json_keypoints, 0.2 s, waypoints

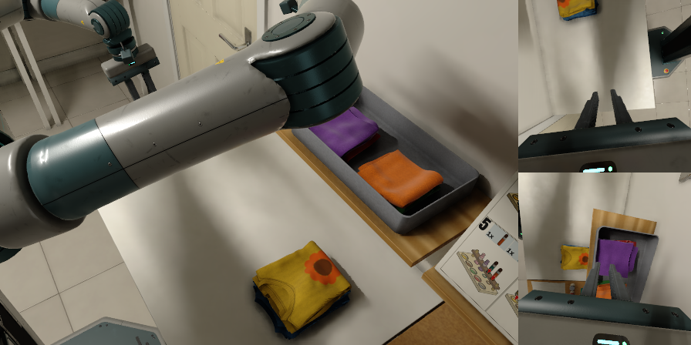R 709 -149 524, 19 1 -98, 98 0 19, 22. L 455 244 341, 14 -20 -97, -99 0 -15, 30. Base. Camera 175 -717 1115, 37 58 -73, 84 -54 0
{"right": {"points": [686.1, -149.6, 641.8, 688.4, -148.8, 520.0, 729.4, -149.0, 527.9]}, "left": {"points": [438.2, 268.6, 457.5, 430.8, 244.3, 337.6, 479.9, 244.4, 344.8]}, "base": [0.0, 0.0, 0.000]}

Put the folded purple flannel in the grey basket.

{"right": {"points": [673.0, -156.2, 653.2, 663.8, -155.5, 528.9, 730.4, -155.8, 542.5]}, "left": {"points": [433.6, 269.6, 458.3, 418.2, 245.4, 337.3, 483.2, 245.5, 346.8]}, "base": [0.1, 0.0, 0.000]}
